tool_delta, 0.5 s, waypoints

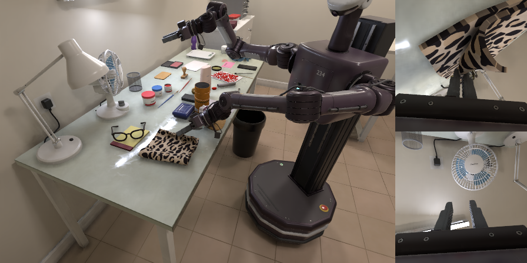R -147 276 1074, -94 34 0, 0 0 -100, 30. L -75 595 772, -86 50 -13, -23 -59 -78, 4. Camera 631, 0 60 80, 100 -1 0

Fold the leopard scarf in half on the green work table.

R500500500 L500500500500500500521
